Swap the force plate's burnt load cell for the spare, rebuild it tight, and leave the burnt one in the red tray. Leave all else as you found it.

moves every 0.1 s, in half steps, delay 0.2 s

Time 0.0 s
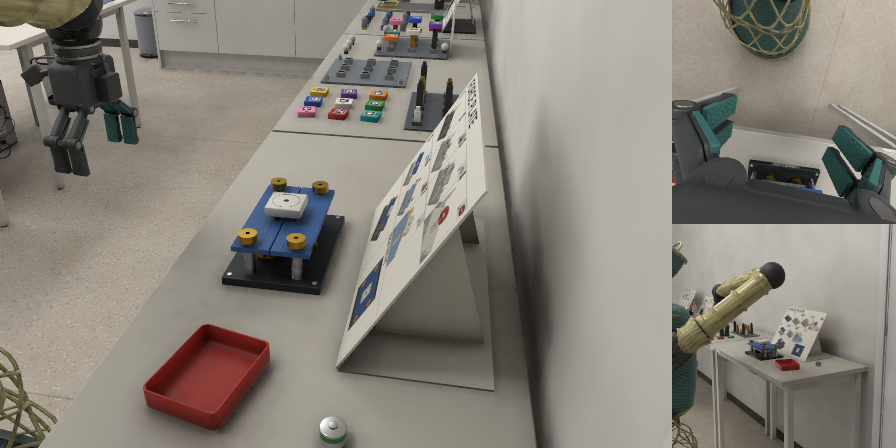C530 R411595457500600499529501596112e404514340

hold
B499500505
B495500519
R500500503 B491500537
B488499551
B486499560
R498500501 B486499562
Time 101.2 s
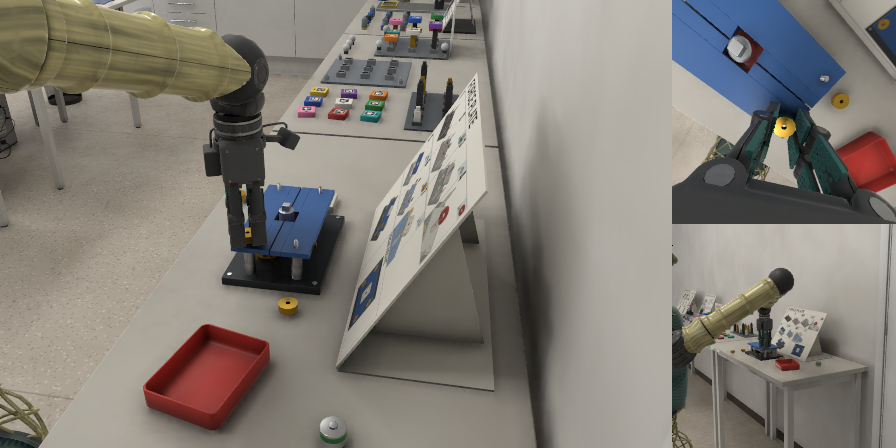C530 R468613435500600499532499405023e412520335

R498498501500394500500
R498498501500394500500
R498498501500394500500
R498498501500394500500
R498498501500394500500
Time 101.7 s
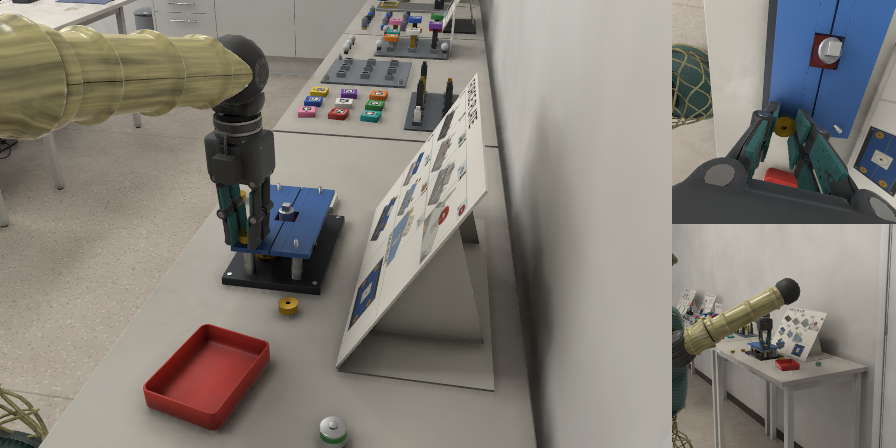C530 R468613435500600500597500476023e416531329

R498498501499394498500
R498498501499394498500
R498498501500396500500e511538488
R498498501500396500500
R498498501500394500500
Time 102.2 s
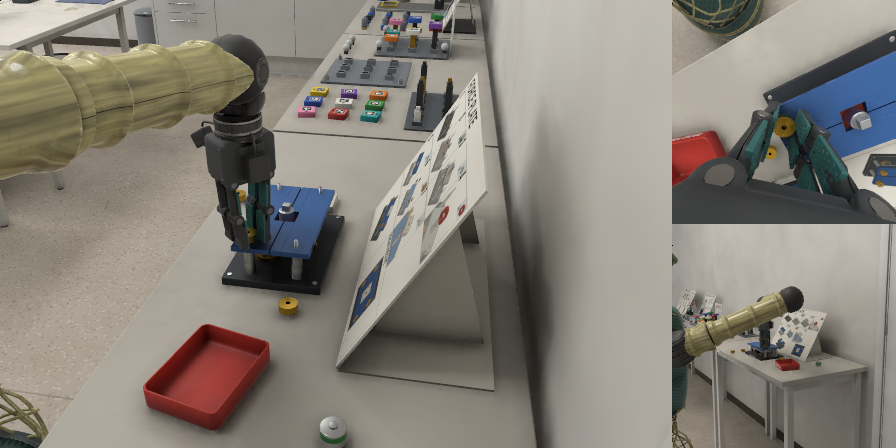C530 R468613435500600500573500569023e419540326

R498498501500394500500
R498498501500396500500
R498498501500396500500
R498498501500396500500
R498498501499410498510
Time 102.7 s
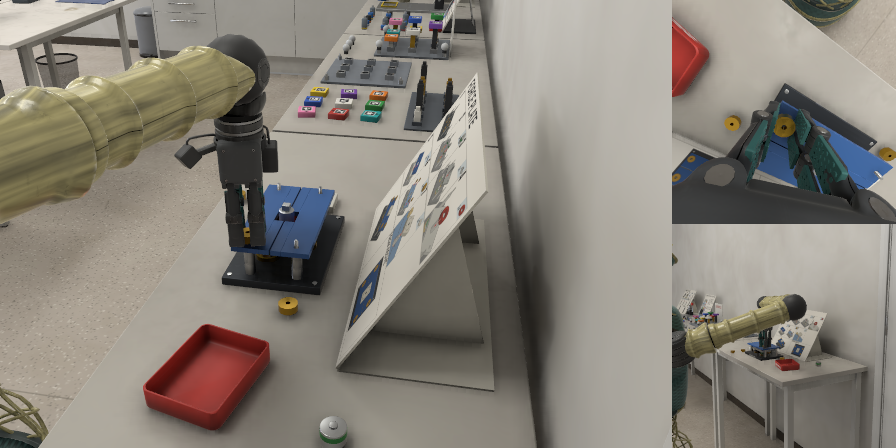C530 R468613435500600500482500598023e421548324

hold
R498498501500506500500
R500500500500556500500e498494501
R500500500500590500500
R498500501501602502500
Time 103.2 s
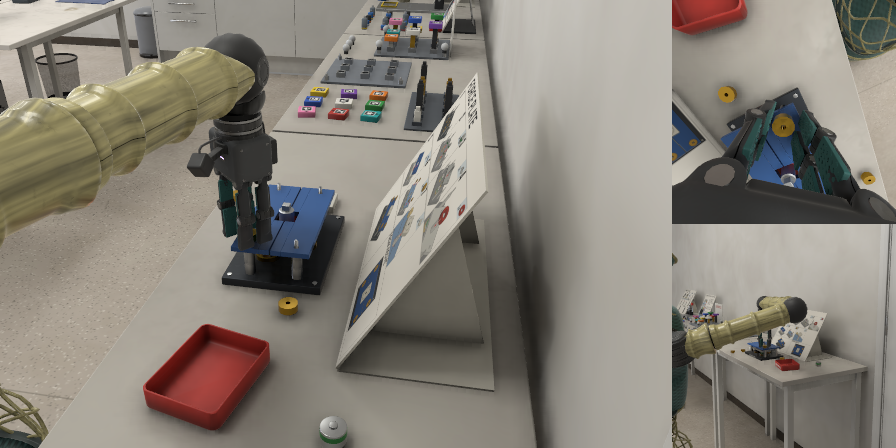C530 R468613435500600500446500584033e422551324

R498498501501604502500
R500500500500604500500
R500500500500604500500
R500500500500604500500e493476504
R500498500500604500500
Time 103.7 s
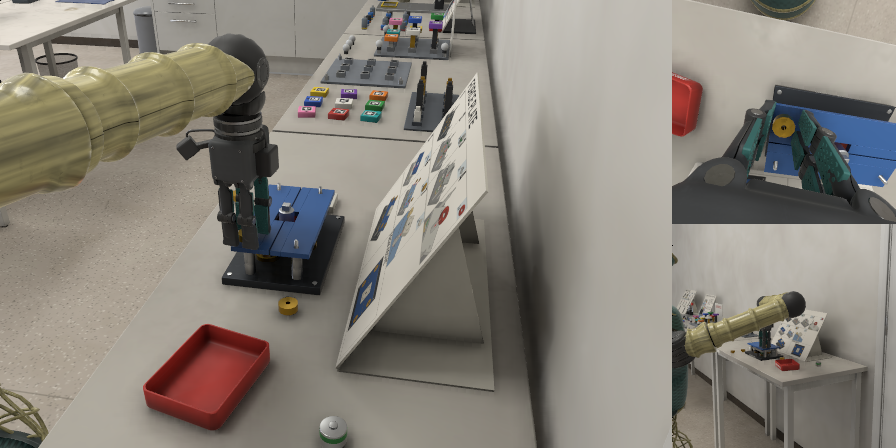C530 R468613435500600500538500592033e421545325

R500500500501604502500
R498498501502604499500
R498498501500602500500
R498498501501602502500
R500500500500604500500
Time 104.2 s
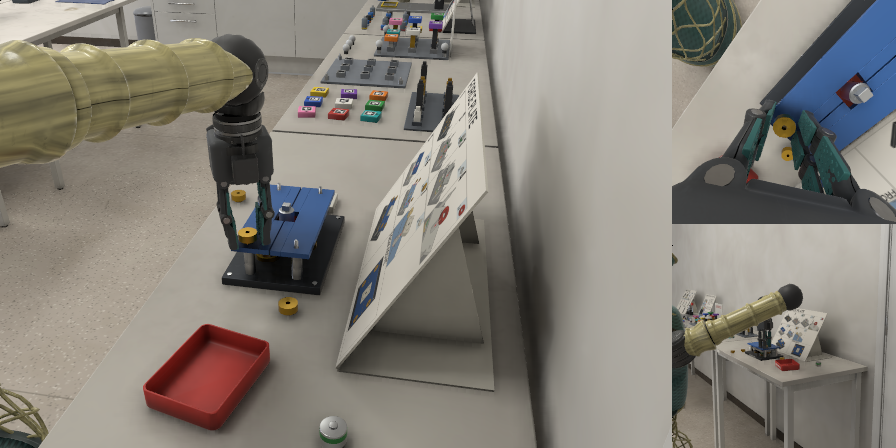C530 R468613435501600500598499519033e418537327

R500498500500604500500
R500498500500604500500
R500500500500604500500e488470513
R500500500500604500500
R500500500501606502500
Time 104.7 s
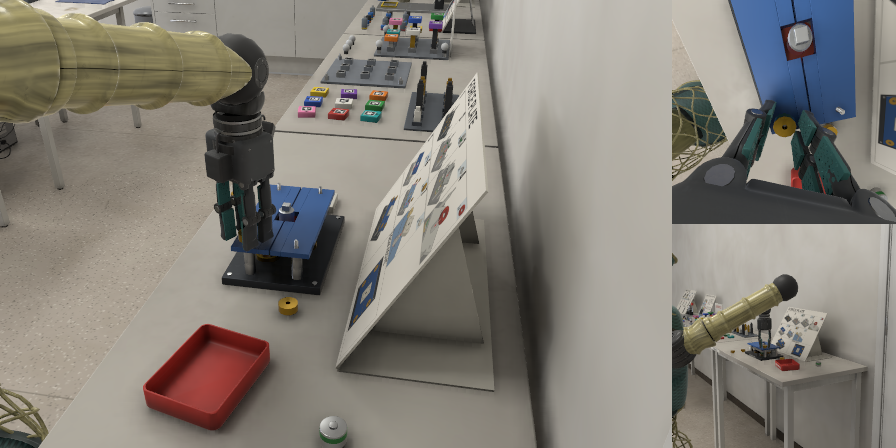C530 R468613435500600499570500428033e415527331

R500498503502608499500
R498498501500608500500
R500498500500608500500
R500500500500608500500
R498500501500608500500
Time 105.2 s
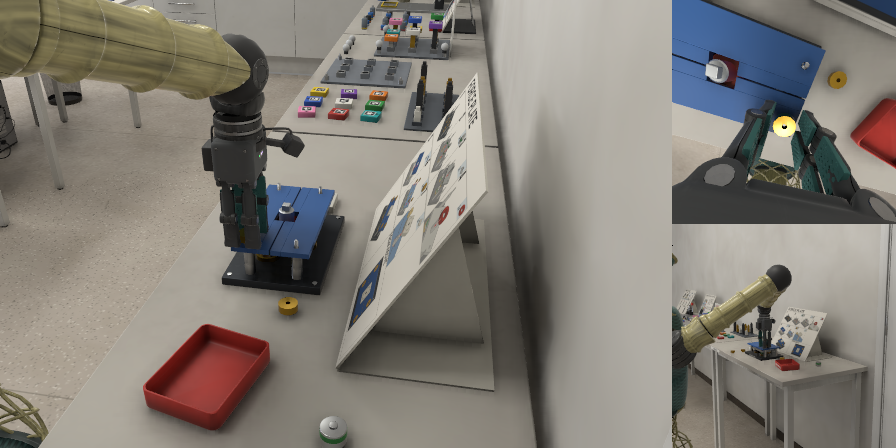C530 R468613435500600500476500403033e411517337

R498498501500608500500
R500498500500588500500
R500498500500546500500
hold
hold
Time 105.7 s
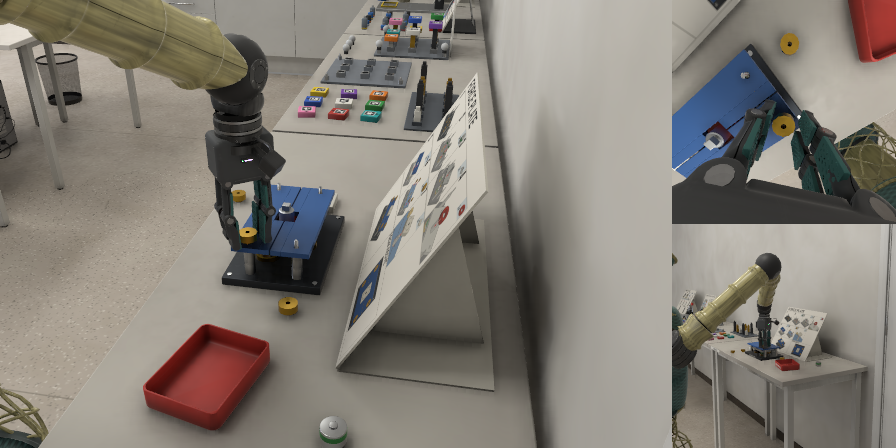C530 R468613435500600500409500459033e405504347

R500500500500498500486
hold
R500500500500500500500
hold
hold
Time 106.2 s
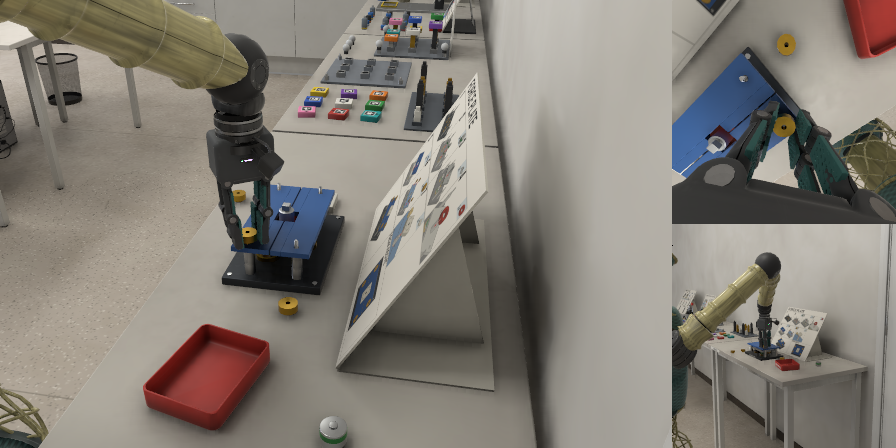C530 R468613435500600500408500461024e404504347

R498500501500500500492
hold
hold
R498500501500454500500
R498500501500408500500
R498500501500390500500
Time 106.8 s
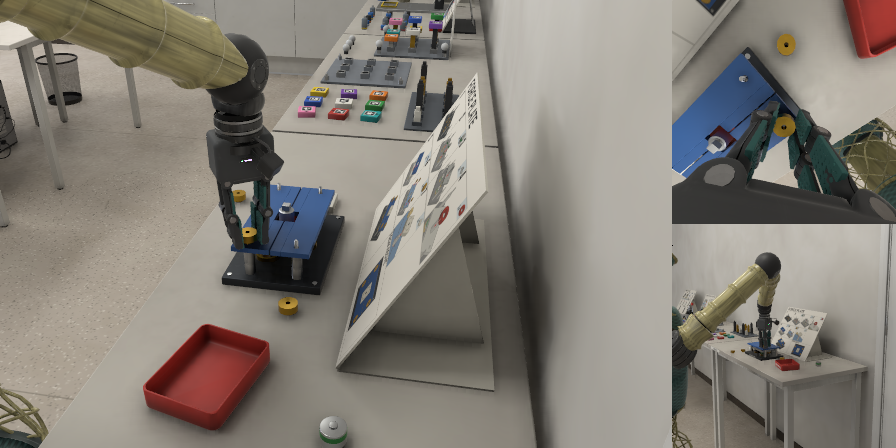C530 R468613435500600500408500461024e404504347

R498500501500388500500
R498500501500390500500
R498500501500390500504
R498500501500388500500
R498500501500388500500
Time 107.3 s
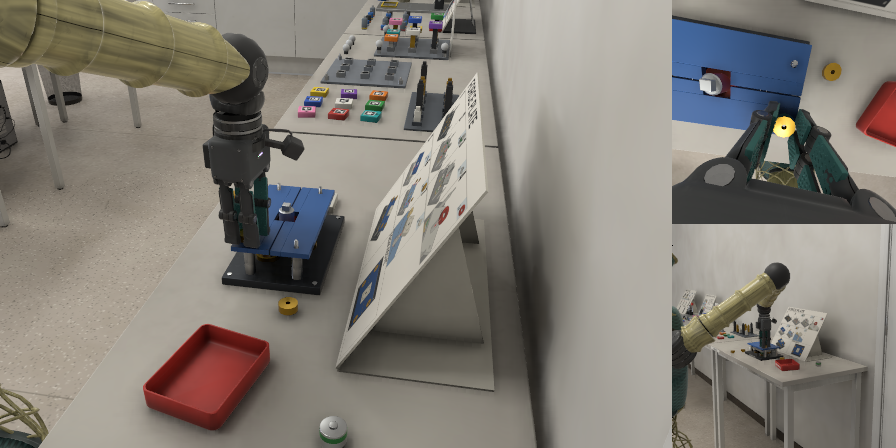C530 R468613435500600499479499402024e410516338

R498500501500392500500
R498500501498394501500
R498500501498394501500
R498500501500394500500
R498500501500394500500
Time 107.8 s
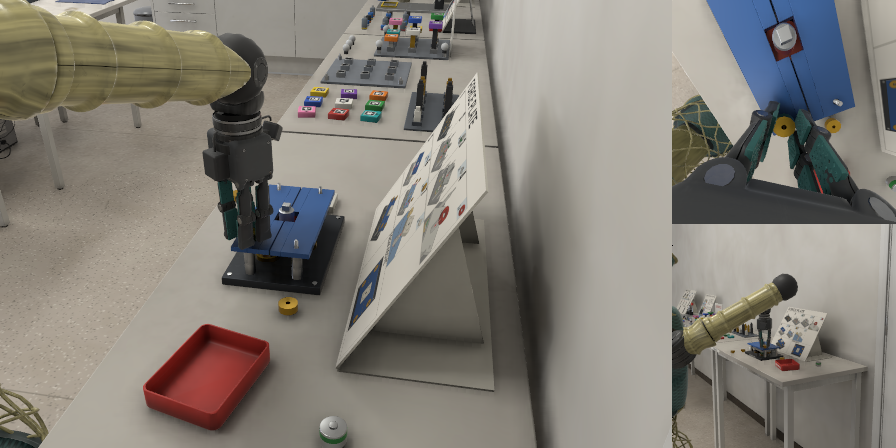C530 R468613435501600500573499432024e415527331

R498500501500394500500
R498500501500394500500
R498500501500394500500
R498500501500394500500
R498500501500394500500
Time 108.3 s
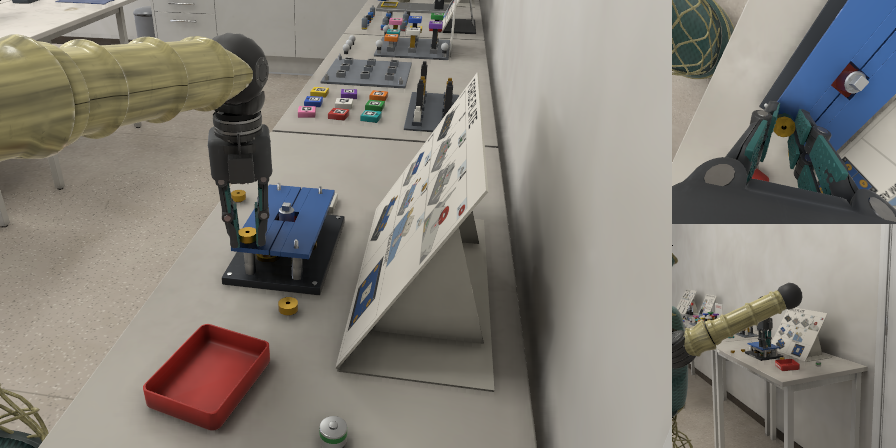C530 R468613435500600500597500524024e418537327

R498500501500394500500e512540490
R498500501499394498500
R498500501499394498500
R498500501500394500500
R498500501500394500500
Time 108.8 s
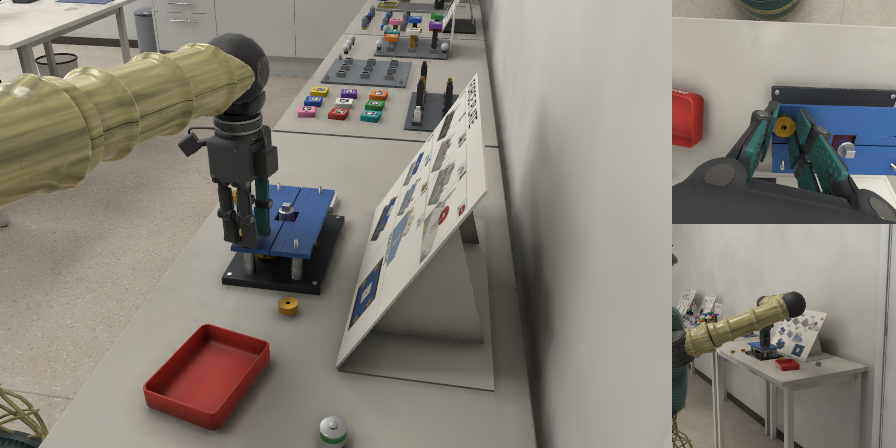C530 R468613435500600500533500595024e421546325

R498500501500394500500
R498500501500410500510
R498500501500454500509
R498500501500506500500
R500500500500558500500e498492501
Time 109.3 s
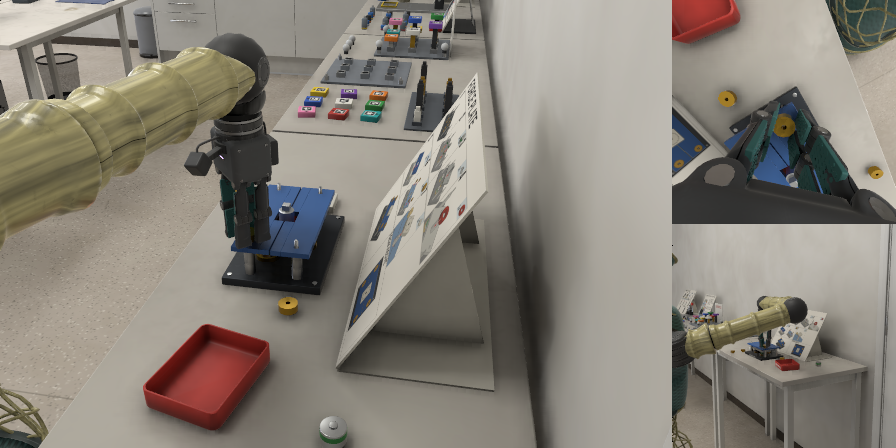C530 R468613435500600500442500581024e422552324

R500500500500590500500
R500500500500602500500
R500498500501604502500
R500498500501604502500
R500500500500606500500
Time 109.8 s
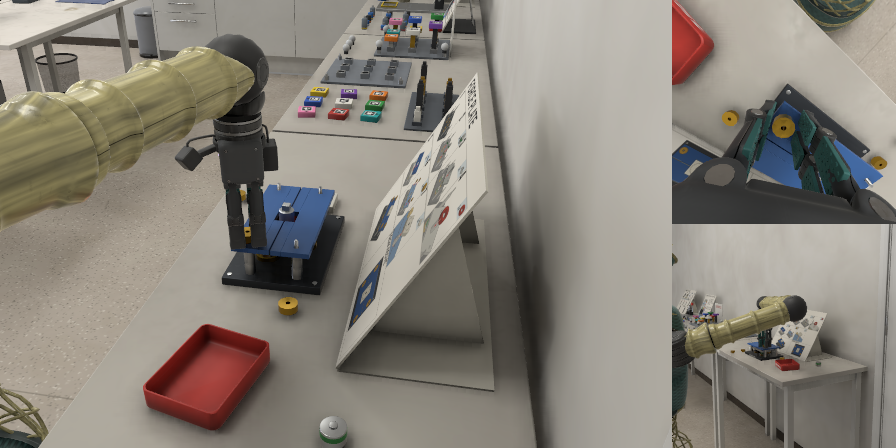C530 R468613435500600500491500600033e422549324

R498500501500606500500e492476507
R498498501500604500500
R500500500501604502500
R501498502501604502500
R500498500500604500500
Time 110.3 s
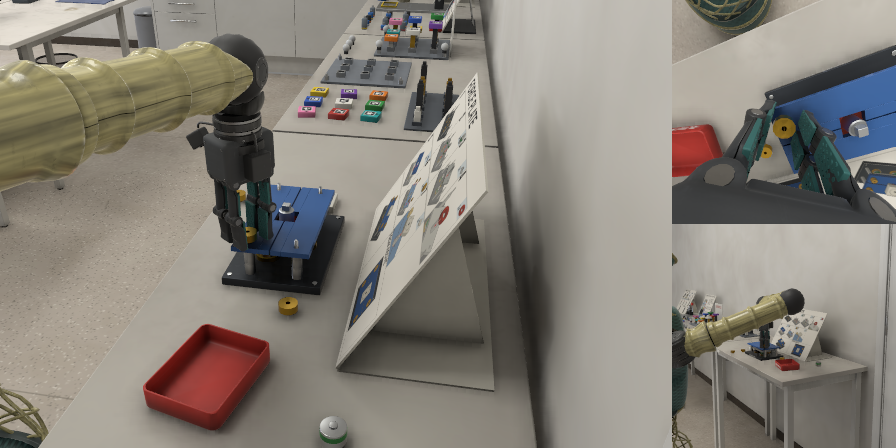C530 R468613435500600500579500561033e419541326

R500498500500604500500
R498500501500604500500
R498500501500604500500e489470509
R500500500500604500500
R500498500500604500500
